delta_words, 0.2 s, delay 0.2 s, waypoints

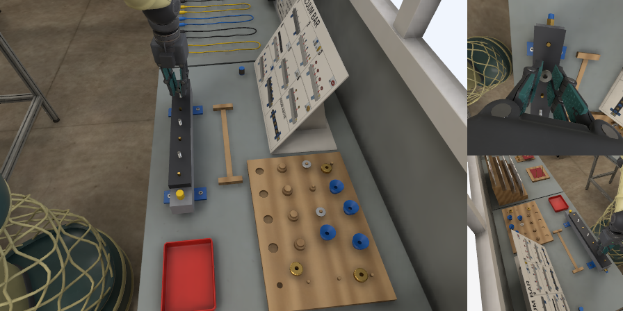R -170 553 671, 0 100 0, 100 0 -8, 20. Camera 668, -2 80 60, 100 3 0

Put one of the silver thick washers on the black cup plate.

R down 2 near 2 close 20
